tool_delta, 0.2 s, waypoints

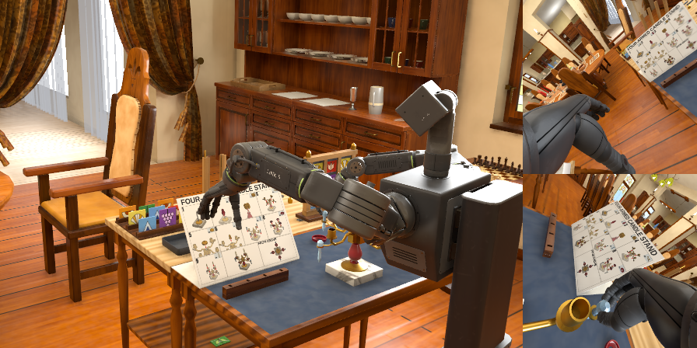R 248 739 2048, -4 100 1, -99 -4 12, 14, tips 13 25 104, 20 52 105, 6 50 105, -8 35 48, -18 34 44. L -74 513 1347, 0 100 0, 71 0 -70, 81, tips 13 10 103, 18 -89 104, 3 -90 105, -11 -90 102, -24 -88 86. Base. Camera 918, 1 28 96, 100 -3 0

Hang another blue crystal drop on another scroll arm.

R501499518500500500486t501508498i499494499m500498498r500500501l500500500 L500500500 B500500500
